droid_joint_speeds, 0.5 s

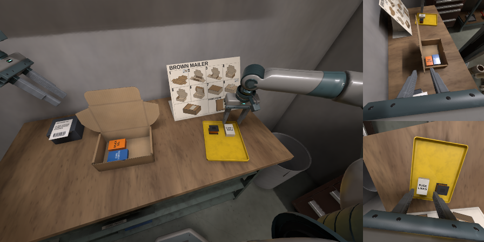R joints 90 65 -97 116 79 -80 68, 552 -379 945, 13 -3 -99, 26 97 0, 63. L joints 87 49 -67 72 -66 100 -62, 663 318 1131, -10 -54 -84, -99 5 9, 44. Torso joints 734. Base. Head -14 46. Camera 133 -20 1460, 67 -17 -72, -24 -97 0

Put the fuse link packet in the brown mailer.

[0.01, 0.00, -0.01, -0.01, 0.01, 0.01, 0.00, 0.51, 0.00, 0.00, 0.00, 0.00, 0.00, 0.00, 0.00, 0.65, -0.002, 0.000, 0.000, 0.000, 0.00, 0.00]
